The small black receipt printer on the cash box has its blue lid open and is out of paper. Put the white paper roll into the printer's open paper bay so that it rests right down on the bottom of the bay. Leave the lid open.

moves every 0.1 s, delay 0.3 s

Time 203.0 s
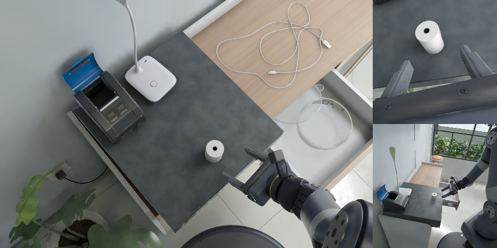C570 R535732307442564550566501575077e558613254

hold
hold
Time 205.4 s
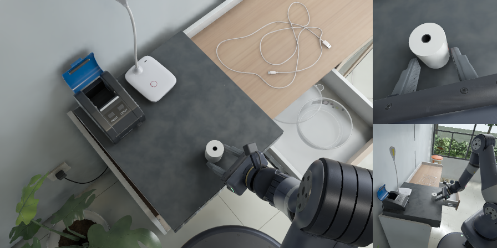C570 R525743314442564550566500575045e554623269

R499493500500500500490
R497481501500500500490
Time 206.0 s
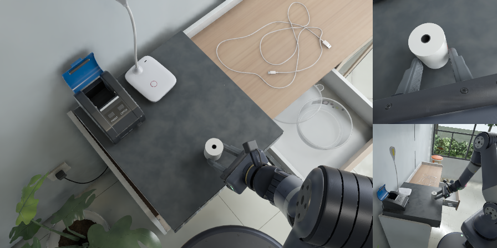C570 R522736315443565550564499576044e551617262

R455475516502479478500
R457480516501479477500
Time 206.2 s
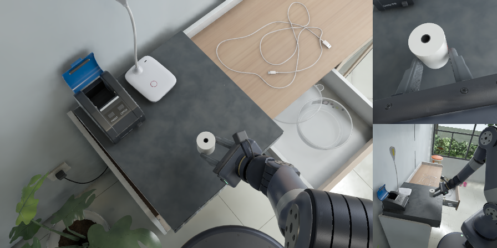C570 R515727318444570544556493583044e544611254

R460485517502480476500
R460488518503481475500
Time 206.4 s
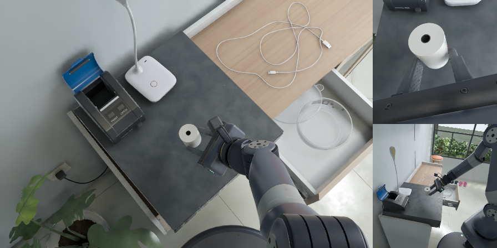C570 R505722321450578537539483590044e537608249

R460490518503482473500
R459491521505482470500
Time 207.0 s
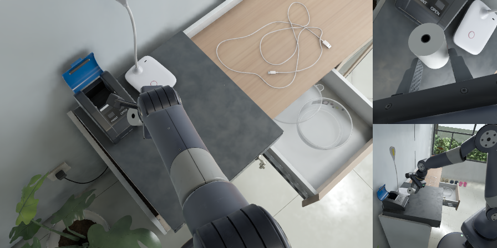C570 R477714334493595530480469593044e516614254

R456499531515485472500
R465502527513488479500
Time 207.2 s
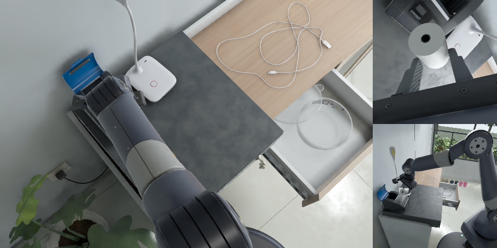C570 R466713341512591539460469586044e504621258

R476504521509492487500
R489503513505496494500
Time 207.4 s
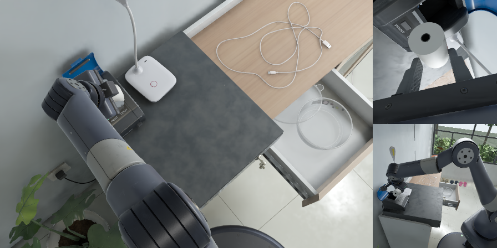C570 R456713348526582551444470577043e493630261

R498502505
R501500500
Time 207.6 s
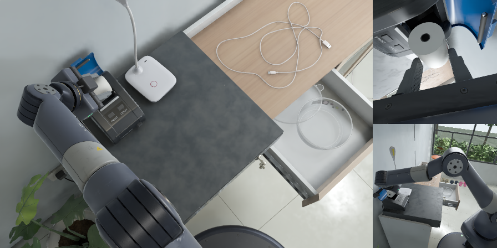C570 R450714353531575558436472571043e487638263

hold
R501499499499500499500
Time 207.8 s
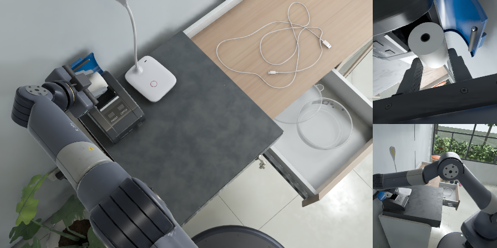C570 R449715354532573560435472570043e486639264

hold
R501501500
R502507501498499499500
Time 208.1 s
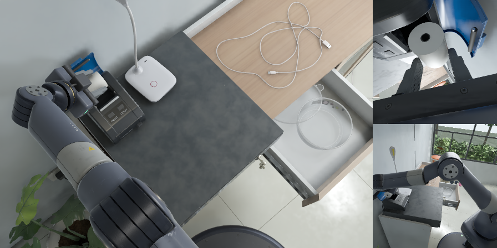C570 R449715354532574560434472570043e486640264

R502513502497499497500
R501516502497499496500
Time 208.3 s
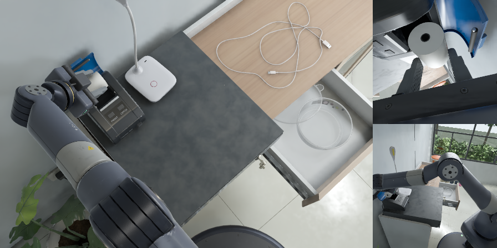C570 R449715354533574559434473570043e485640264

R501517500497500497500
R501516499498500498500
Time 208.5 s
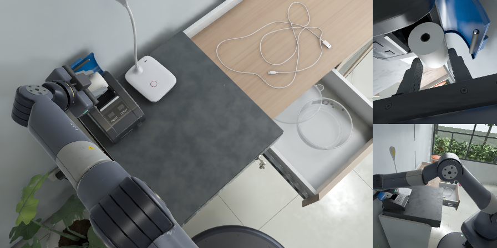C570 R449717355533575558433475570043e485642265

R501515500
R500513500
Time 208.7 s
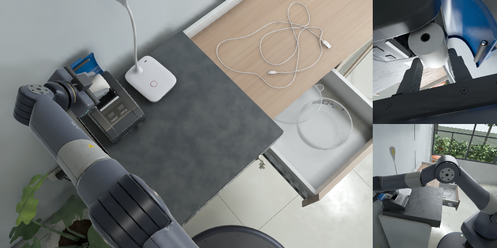C570 R449721355535575556432479570043e483645267

R501511499
R501507499
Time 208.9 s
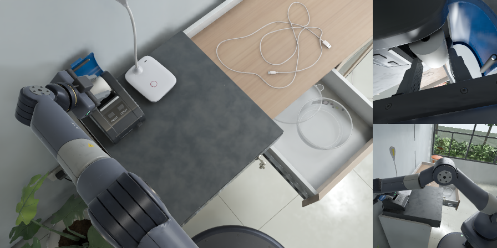C570 R449725355536575555432481571043e483647267

R500504499
R500502499
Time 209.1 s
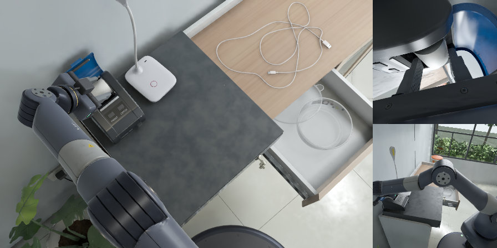C570 R449728355536575555432481571043e482649268

hold
hold
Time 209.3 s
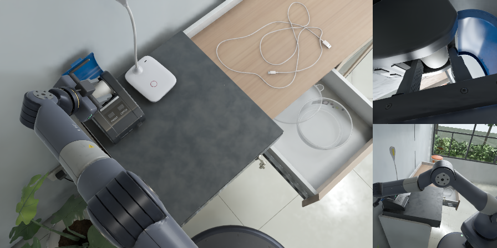C570 R449729355536575555432481571043e482649268

hold
hold
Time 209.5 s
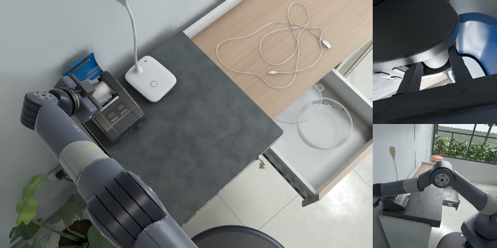C570 R449730355536575555432481571043e482649268

R502498500
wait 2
R501499499
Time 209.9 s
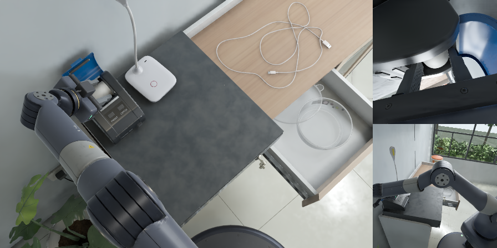C570 R449730355536575555432481571043e482649268

hold
R501499499500500500510
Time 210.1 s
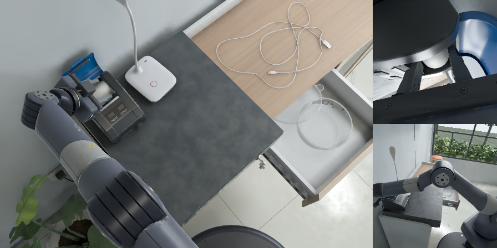C570 R449730355536575555432481571043e482649268

R501499499499500500504
hold
R501495498500500500500
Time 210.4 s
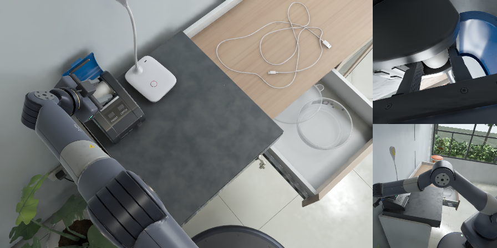C570 R449730355536575555432481571048e482649268

R501489497
R501481494501500501500
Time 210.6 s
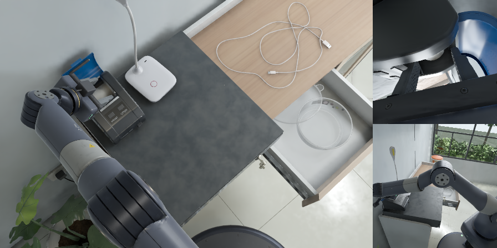C570 R449730355536575555432481571052e482649268

R501475492502500502500
R502471489504500503500
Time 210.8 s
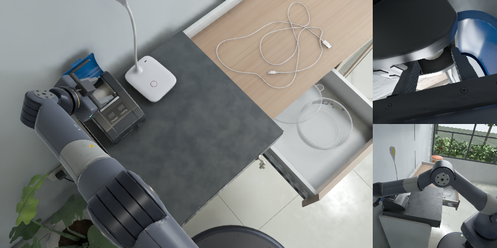C570 R449728355536575555432481571050e482648268

R502468487506500505500
R503469485506500505500
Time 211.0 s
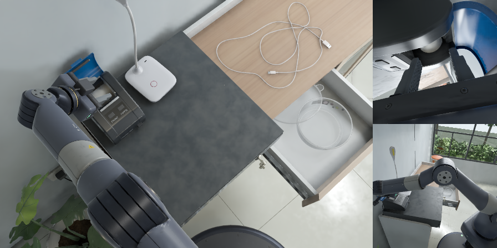C570 R449722353535575556432479570047e484644266

R504473485504500504500
R503482489502500503500
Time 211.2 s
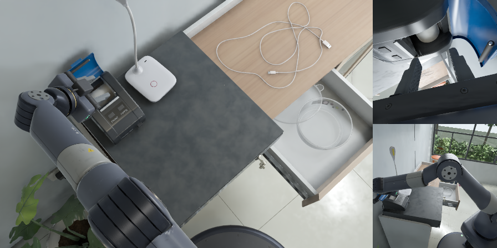C570 R450716351532574560433473569047e486637262

hold
hold
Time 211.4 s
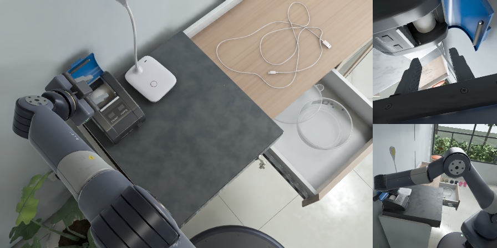C570 R450710347530573562434469568047e489631258

hold
R515492485500500500540
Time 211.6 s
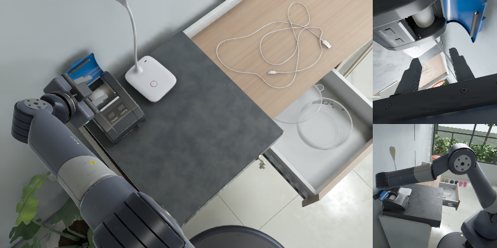C570 R451708346529573563434467568047e490630257

R529485470500500500540
R535481463500500500538
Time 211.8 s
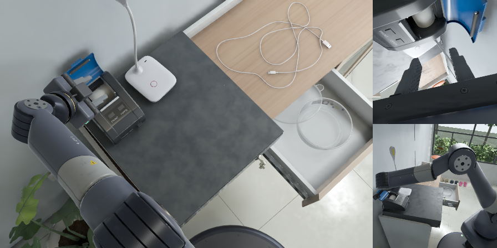C570 R450708346529573562434468568047e490630257

R534483464
R530485468500501500500
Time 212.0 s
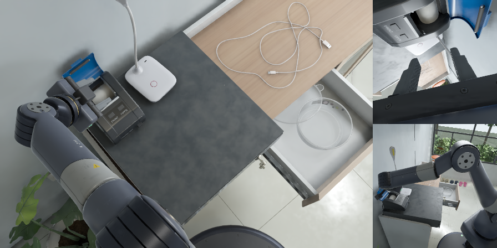C570 R457705340529573563434467568059e495623252

R524488475
R514493486
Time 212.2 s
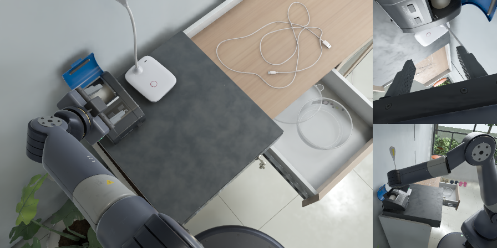C570 R464701332528572563434467568077e501616246

hold
R501500499
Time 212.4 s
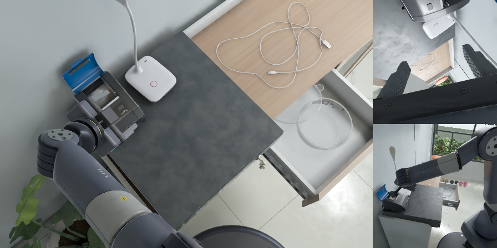C570 R469698327529572563435467568088e506612241

hold
hold
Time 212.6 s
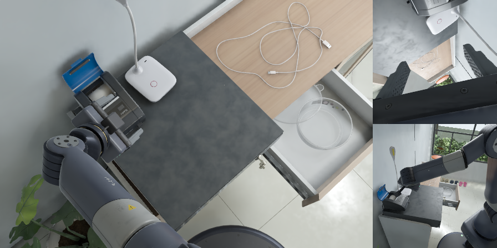C570 R471698326529572563435467568088e507611240

hold
hold
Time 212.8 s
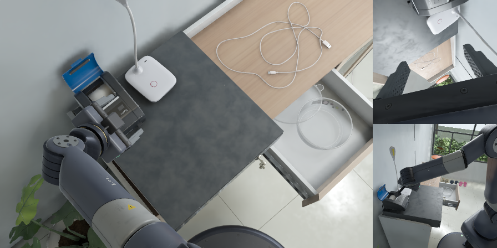C570 R471698325529572563435467568088e507611240

hold
hold
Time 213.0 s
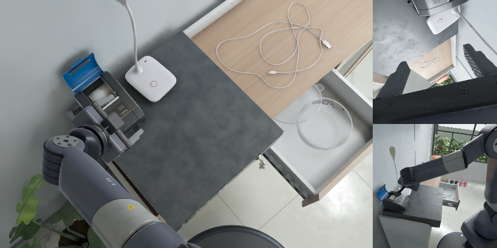C570 R471698325529572563435467568088e507611240

hold
hold
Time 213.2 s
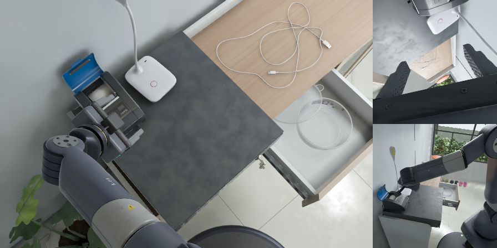C570 R471698325529572562435467568088e507611240

hold
hold
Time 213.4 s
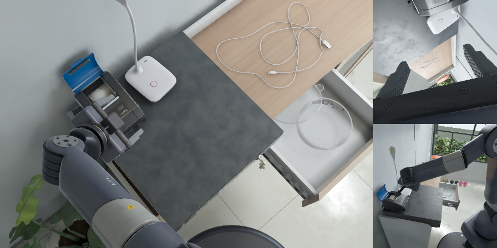C570 R471698325529572562435467568088e507611240

done
